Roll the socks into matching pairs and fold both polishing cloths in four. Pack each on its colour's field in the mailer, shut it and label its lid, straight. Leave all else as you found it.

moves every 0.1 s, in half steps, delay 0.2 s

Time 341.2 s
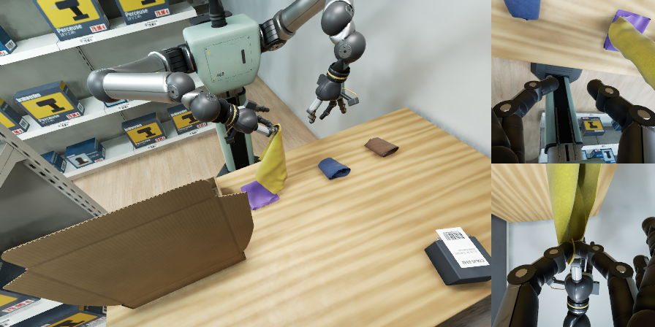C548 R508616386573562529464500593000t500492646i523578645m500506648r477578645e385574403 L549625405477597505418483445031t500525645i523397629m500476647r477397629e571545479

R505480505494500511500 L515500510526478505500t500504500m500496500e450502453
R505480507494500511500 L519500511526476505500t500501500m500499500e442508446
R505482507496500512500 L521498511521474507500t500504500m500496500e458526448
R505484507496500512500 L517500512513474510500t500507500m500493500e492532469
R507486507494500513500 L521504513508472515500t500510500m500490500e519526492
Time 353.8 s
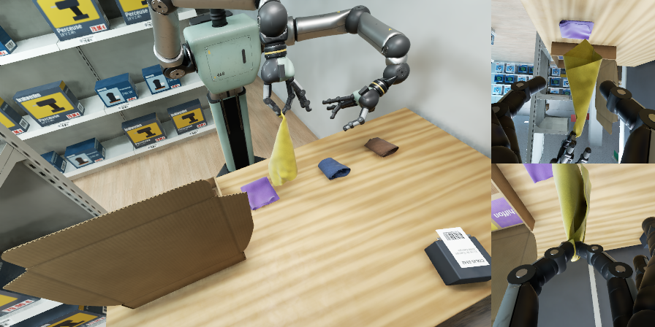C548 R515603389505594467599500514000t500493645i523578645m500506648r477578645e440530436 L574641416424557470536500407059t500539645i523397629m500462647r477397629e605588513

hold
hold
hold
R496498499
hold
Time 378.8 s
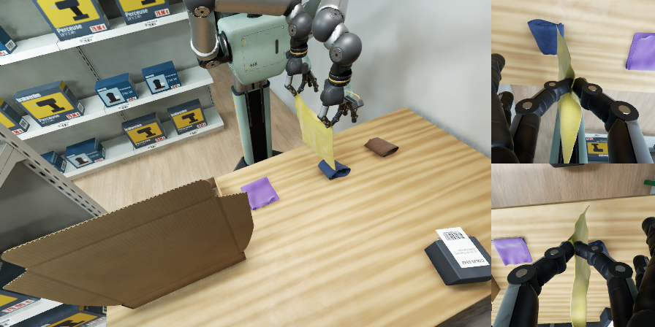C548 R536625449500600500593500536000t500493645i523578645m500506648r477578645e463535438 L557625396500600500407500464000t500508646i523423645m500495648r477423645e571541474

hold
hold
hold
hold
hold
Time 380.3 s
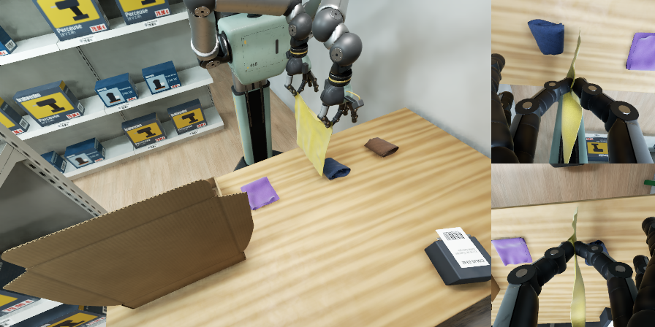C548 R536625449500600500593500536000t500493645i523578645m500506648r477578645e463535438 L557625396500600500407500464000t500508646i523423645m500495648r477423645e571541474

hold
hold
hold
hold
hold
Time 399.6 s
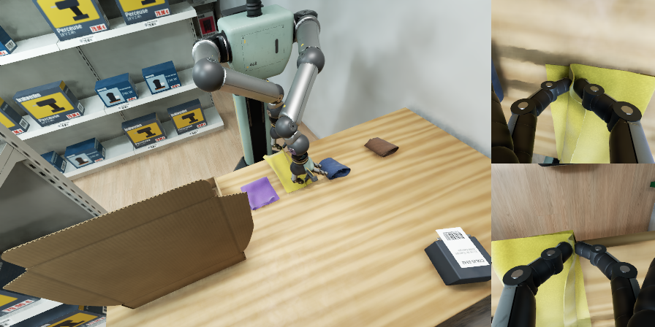C548 R522697445512599505593487536001t500490645i523598633m500508646r477598633e461580413 L540697391517598506408518464000t500509645i523404635m500492647r477404635e548599454

R505498505500500498500t500498500i500504496m500502500r500504496 L505496509500500498500t500502500i500496496m500498500r500496496
R511488506t500496500i500504496m500505500 L513490510501500496500t500505500m500495501
R515478508t500498500i500507494m500502500r500504496 L521486513503500496500t500503500i500496496m500497501r500496496
R511468508498496502500t500495500m500505500 L524480513500500498500t500506500m500494500
R505462507496490503500t500498500i500504496m500501500 L523476513t500502500m500498500
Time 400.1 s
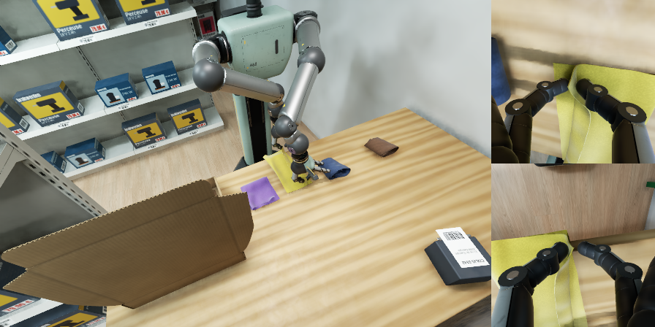C548 R524695445513599505592486536011t500485645i523598633m500514646r477598633e462580414 L542695392520598507409521465008t500514645i523401632m500488646r477401632e550598454

R499460506493488505500t500495500m500504500 L521468511496500501500t500504500m500496500
R493458507491488505500t500498500m500502500 L517462506494500503500i500496496m500498500r500496496
R491460505493486505500t500495500m500505500r500504496e504460513 L516456504493500505500t500505500m500495500
R490464503496484503500t500498500m500502500e496462512 L516458504493500507500t500502500m500498500
R488466500494482501500t500496500m500504500 L518456504491500509500t500505500i500496496m500496500r500496496
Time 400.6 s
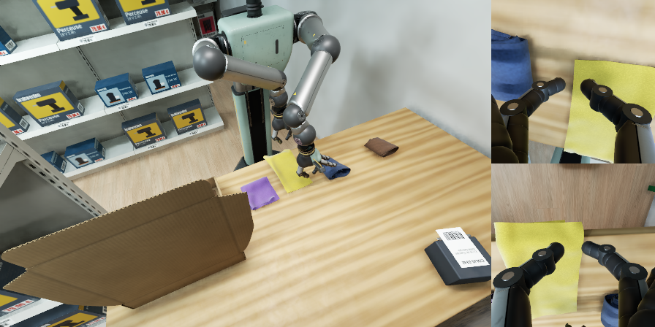C548 R524685446510600501589491545019t500481645i523602629m500517646r477598633e464572416 L547688393519598504409519464016t500518645i523402633m500484646r477402633e560590454

R486468500494482501500t500498500m500502500 L518456504491500509500t500502500m500498500
R484470498494484501500t500495500m500505500r500504496 L518456504491500509500t500505500m500495500
R482474498496484501500t500498500m500501500 L515456506491502511500t500502500m500498500
R484478498496484501500t500496500m500504500 L515458506491502511500t500505500i500496496m500495500r500496496
R484482498496484503500t500498500m500501500 L516458504491500509500t500502500m500498500
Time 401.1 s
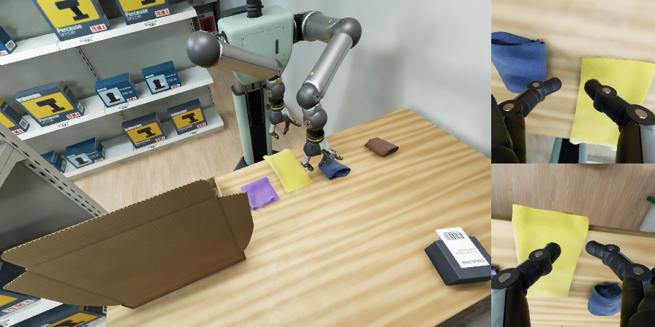C548 R519676446509600497580495560029t500476645i523602629m500523646r477598634e460562419 L552675394510599494407507464027t500523645i523402633m500478646r477402633e579578458

R484486498494486503500t500495500m500505500r500504496 L514464502491500509500t500505500m500495500
R482490498496488501500t500499500m500501500 L510466501491500507500t500502500m500499500
R482494498496488501500t500496500m500504500 L510468503493500507500t500504500i500496496m500496500r500496496
R484496498496490501500t500493500m500507500 L506470503495502505500
R490498499498494500500t500490500m500510500 L504482503497502504500
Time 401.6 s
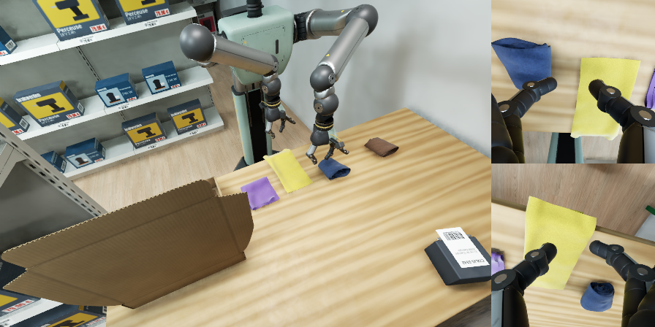C548 R516673444508600494572499569036t500473645i523602629m500526646r477597634e457559420 L555667394503599486407498464034t500527645i523402633m500475646r477402633e589573463

Rt500489500m500510500r500504497 L501494504
Rt500492500 Li500496496r500496496
hold
Rr500504496
hold
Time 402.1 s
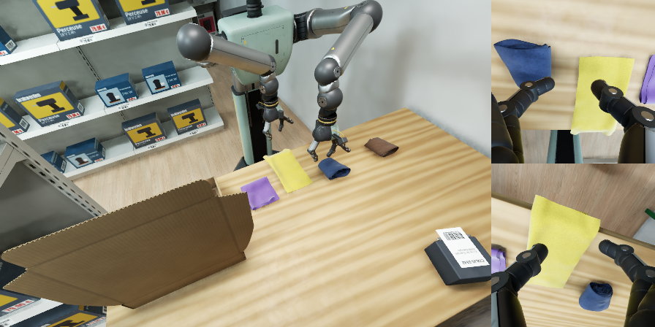C548 R514673444508599493569500572059t500461645i523602629m500537647r477600632e455559420 L556664394501599485407495464040t500529645i523403634m500472646r477403634e593571465

Rr500504497
R497500504 L498500502i500496497r500496497
hold
Rr500501499
Li500496496r500496496
R500498502
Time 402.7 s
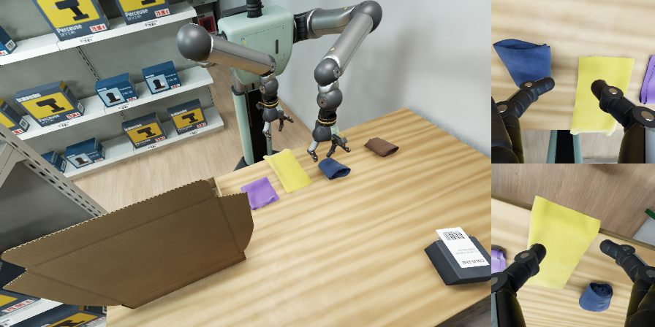C548 R514673444508599493569500572059t500460645i523602629m500537647r477602629e455559420 L555664394501599485407495464040t500529645i523400632m500472646r477400632e593572465

Rt500498500i500499501m500503500r500499501 Li500496497r500496497
Rt500489502i500493506m500511502r500492506
Rt500479503i500482512m500524502r500482512
Rt500469500i500476515m500527501r500475515 Li500499499r500499499
Rt500471498i500478512m500526498r500479512
Rt500481497
hold
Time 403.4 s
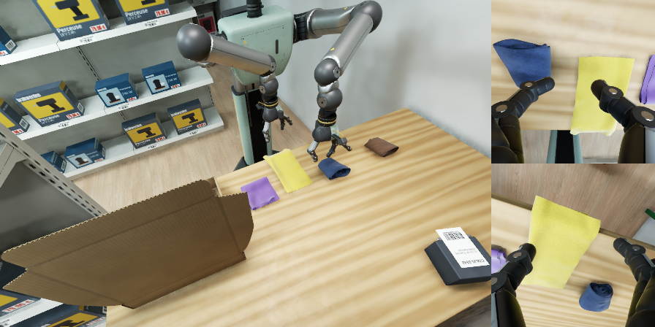C548 R514673444508599493569500572097t500443648i523588639m500558649r477587640e455559420 L555664394501599485407495464040t500529645i523397629m500472646r477397629e593572465

hold
hold
R497506504498494500500t500502500i500495501m500497500r500496500 L511494509498500502500t500503500m500498500
R495512505498488500500t500506500i500492501m500493500r500493500 L522490515497500504500t500502500
R493514507500486500500t500510500i500489500m500490500r500490500 L530488516497500504500t500505500m500495500
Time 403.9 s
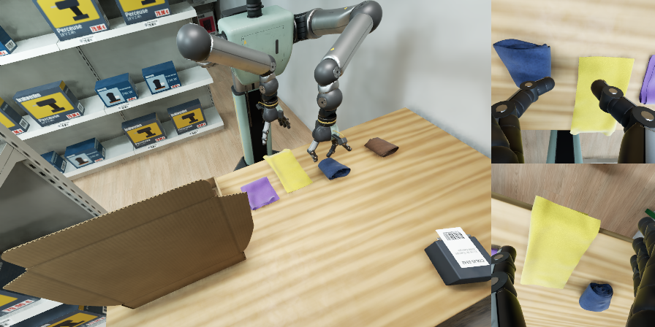C548 R514673444508599493569500572126t500425645i523574646m500573647r477575647e455559420 L555664394501599485407495464040t500529645i523398629m500472646r477398629e593572465

R493514507498484498500t500511500i500489500m500490500r500490500 L530490516499500504500t500502500m500499500
R491516507498482498500t500509500i500489500m500490500r500489500e493510493 L532488518499500506500t500505500m500496500
R489518507498482498500t500507500i500490500m500489500r500489500e493510493 L536486521497502506500t500502500m500499500
R491518505498482498500t500506500i500489500m500489500r500489500e493514493 L539486523497502506500t500505500m500495500
R496518503496480497500t500506499i500489500m500489500r500489500e497514494 L541488526497500506500t500502500m500498500
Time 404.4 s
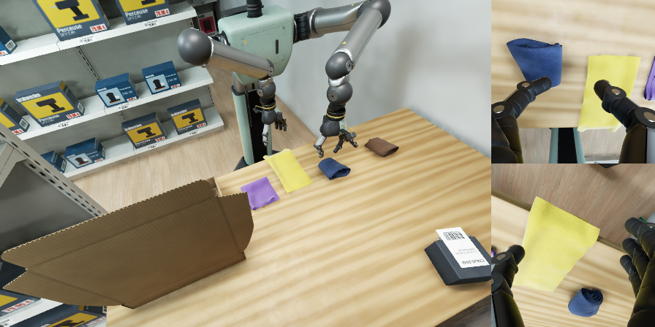C548 R511678445510599493557500582104t500438646i523558647m500559647r477559647e455562418 L564661398496598483407490465048t500534645i523398629m500468646r477398629e605570473

R497516504492478501500t500507499i500489500m500489500r500489500 L541490526497500506500t500504500m500495500
R499514504487476504500t500508499i500491500m500490500r500490500 L541490526497502508500t500502500m500499500
R502512502485476506500t500509500i500496500m500496500r500496500 L543492526497502508500t500505500m500496500
R502512502483474506500t500509500i500495500m500496500r500495500 L545492526497502508500t500502500m500499500
R500510502483474504500t500510500i500497500m500497500 L545494526499500508500t500505500m500495500
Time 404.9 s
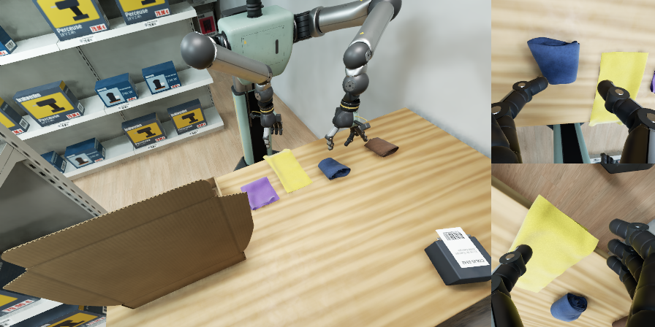C548 R511682445511599488539507592079t500447645i523544647m500543647r477544647e460564418 L575658404490598480407484466055t500537645i523398629m500464646r477398629e617570483

R500510502483474504500t500499500i500499500m500498500r500499500 L543496526499500506500t500501500m500498500
R500510500483474506500t500503500i500496500m500496500r500496500 L543500526499498504500t500504500m500495500
R498508500483476506500t500500499i500497500m500497500r500497500 L543502526499496504500t500502500m500499500
R498508500483476504500t500504500 L543502526499496504500t500505500m500496500
R498510498481474506500t500505500i500498500m500498500r500497500 L543502526501496504500t500502500m500499500
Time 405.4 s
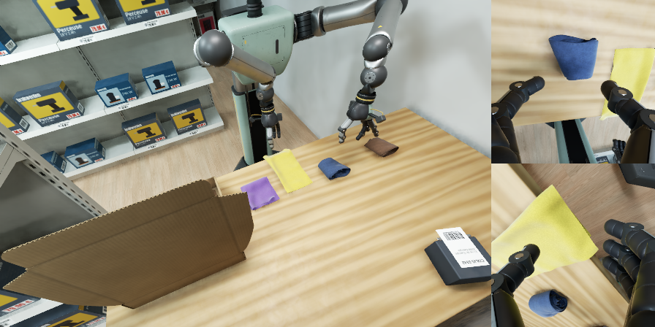C548 R511686445510596476515523596069t500453645i523540647m500540647r477540647e473565421 L587658410484596479409478466063t500541645i523398629m500460646r477398629e627573495

R500512500481474506500t500505500e554506519 L543500526502496502500t500505500m500496500
R500512500483474504500t500505500i500498500m500498500e548508520 L541500524502494502500t500501500m500499500
R498512500483476504500t500505500e544514518 L539502525501494504500t500504500m500495500
R498514500485476506500t500502500r500499500 L537504525t500501500m500498500
R498516498485476506500t500505499i500496499m500496499r500496499 L537504525500496502500t500505500m500495500
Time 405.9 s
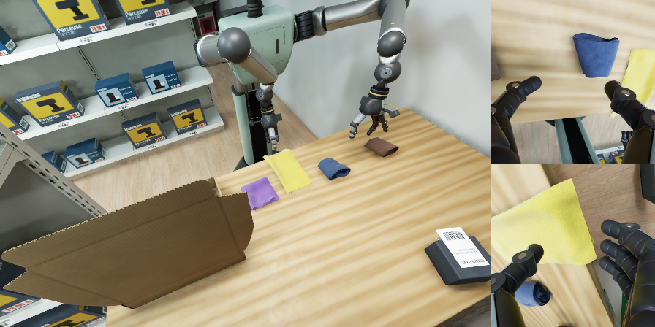C548 R512689444513592463490538592061t500459645i523537647m500537647r477537647e486567426 L600659417482596479411475462070t500545645i523398629m500457646r477398629e633575504

R498518498485480504500t500502500i500497500m500498500r500497500e533536508 L535502523502496502500t500502500m500499500
R498520500484482502500i500499500m500499500r500499500e539542511 L536504521502496502500t500505500m500496500
R496522499484486500500t500505500i500498500m500497500r500498500 L534506519500496502500t500502500m500499500
R496530501482492498500t500503500i500499500m500499500r500499500 L532506520500496502500t500505500m500496500
R498538502481498493500t500503500i500498500m500498500r500498500 L530504520502496502500t500501500m500499500
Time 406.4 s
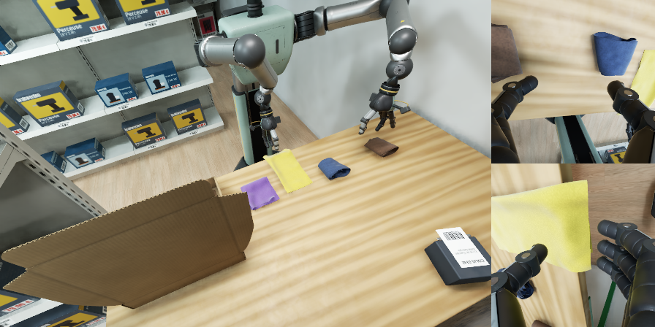C548 R512693443517587454472549583055t500462645i523534647m500535647r477534647e495574429 L609660422480596479413473459077t500548645i523398629m500453647r477398629e636576510

R500540502481500491500t500501500i500499500r500499500e566582549 L526504518502496502500t500504500m500496500
R500536498485500494500e535582525 L522504515t500506500m500493500
R498524498e511548506 L511502509500498500500t500510500m500490500
R496508497496500497500e502520500 Lt500512500m500489500
Lt500511500m500488500
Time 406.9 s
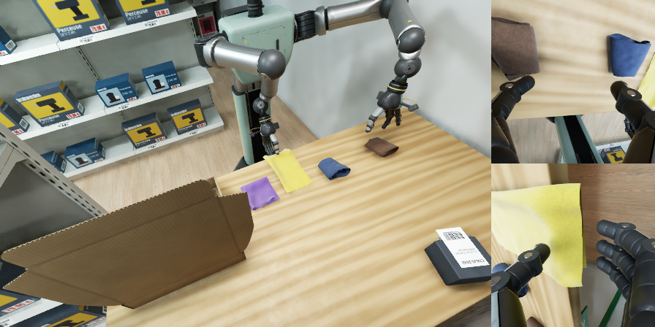C548 R512704443522578441472563573050t500465645i523533647m500533647r477533647e511594440 L618662427479595479415471456089t500554645i523398629m500447647r477398629e638579516

Lt500513500m500488500
Lt500512500m500488500
Lt500510500
L496498499m500496500
hold
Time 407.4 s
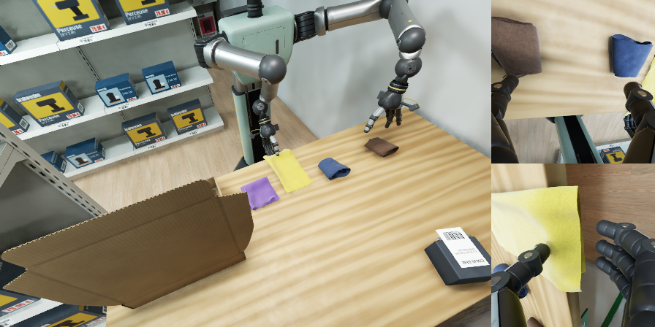C548 R512704442523577441472564572050t500465645i523533647m500533647r477533647e512595440 L618662427479595479415471455125t500571645i523398629m500428647r477398629e638579516

hold
hold
R498500502
R498502500
R498504500
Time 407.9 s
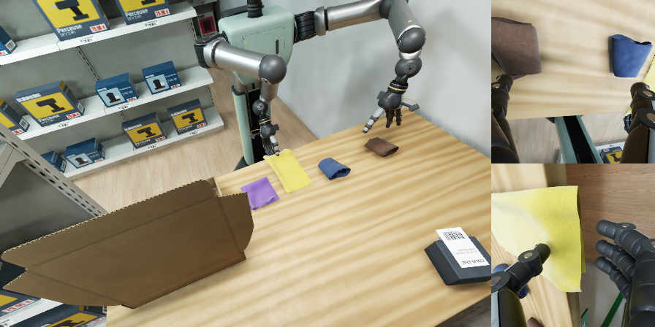C548 R512704442523577441472564572050t500465645i523533647m500533647r477533647e512595440 L618662427479595479415471455126t500575645i523398629m500426647r477398629e638579516

R498502500
R496500499
R492498499
R490498499
R488500498
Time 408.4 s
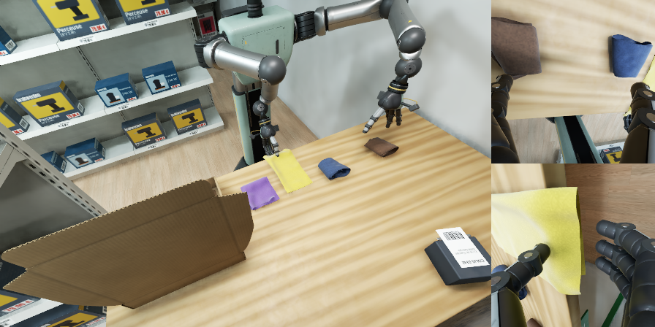C548 R512705442523577441472564572050t500465645i523533647m500533647r477533647e511596440 L618662427479595479415471455126t500575645i523398629m500426647r477398629e638579516

R486500498498500500500
R486498498
R488498498
R488498496
R488498496
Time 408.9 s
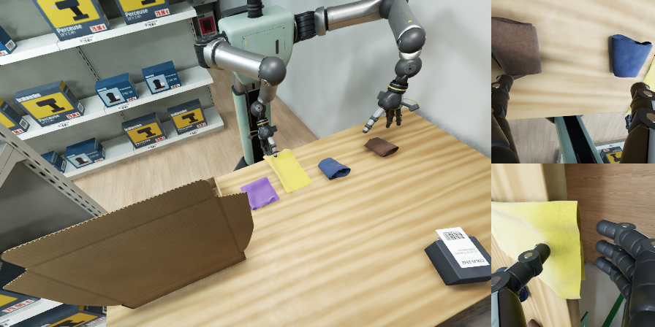C548 R509705441523577440472564572050t500465645i523533647m500533647r477533647e511597439 L618662427479595479415471455126t500575645i523398629m500426647r477398629e638579516

R490498499
hold
hold
R498500502
hold
hold
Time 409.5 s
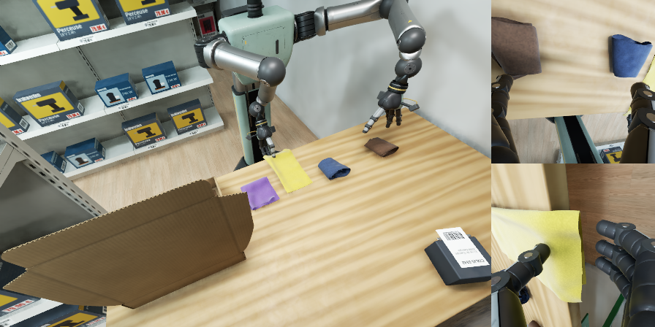C548 R508705440523577440472564572050t500465645i523533647m500533647r477533647e511597439 L618662427479595479415471455126t500575645i523398629m500426647r477398629e638579516

hold
R498500500502500500500
R498504500
R498506500500500500500e490506487
R498506500e488510486
R496504499
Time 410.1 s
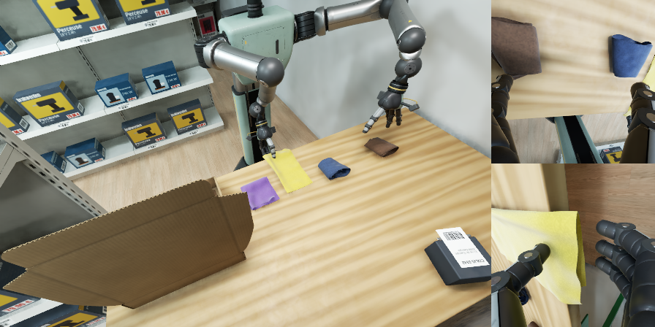C548 R508705439523577441472564572050t500465645i523533647m500533647r477533647e509597437 L618662427479595479415471455126t500575645i523398629m500426647r477398629e638579516

R494502499
R494502499t500502500
hold
Rt500503500
L496496501
